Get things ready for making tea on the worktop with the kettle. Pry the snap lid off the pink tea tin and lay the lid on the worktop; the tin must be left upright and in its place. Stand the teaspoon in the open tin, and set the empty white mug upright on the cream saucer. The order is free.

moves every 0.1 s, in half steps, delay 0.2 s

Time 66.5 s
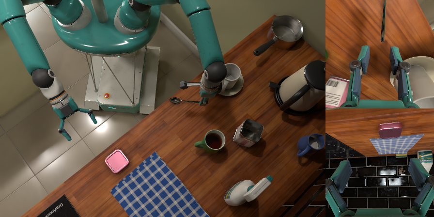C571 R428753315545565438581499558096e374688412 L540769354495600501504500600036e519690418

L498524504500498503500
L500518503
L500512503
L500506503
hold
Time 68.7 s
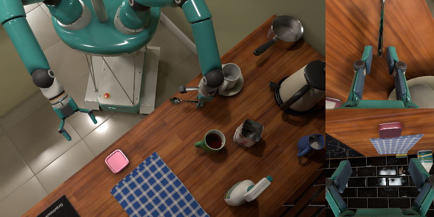C571 R428753315544565438582499558096e374688412 L540782355493600500503500600026e521693416

L500502503
L500498500
hold
hold
L500498503
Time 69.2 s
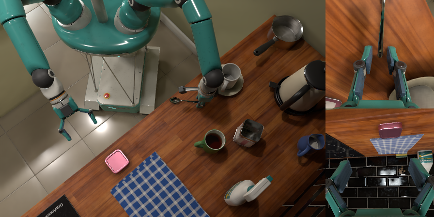C571 R428753315544565438582499558096e374688412 L540782355493600500503500600026e521693416

hold
hold
L500498500500500500474
hold
hold
L500498503
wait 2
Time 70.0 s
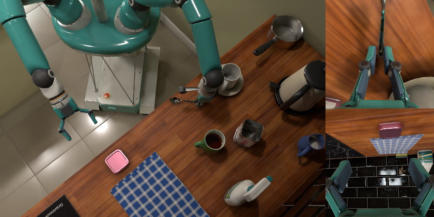C571 R428753315544565438582499558096e374688412 L540782355493600500503500600008e521693416

hold
hold
L500498500500500500518
L501496501
L501492501
